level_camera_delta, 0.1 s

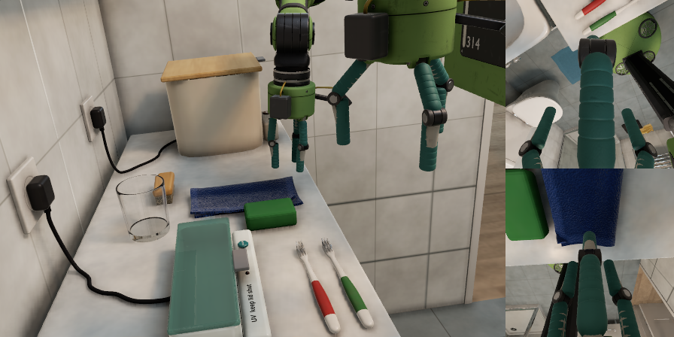R 40 323 797, -8 100 0, -57 -4 82, 42. L 132 171 431, 0 100 0, -10 0 99, 102. Camera 1233, -4 38 92, 100 9 0

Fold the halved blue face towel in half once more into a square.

R505534499499500506500 L500500500
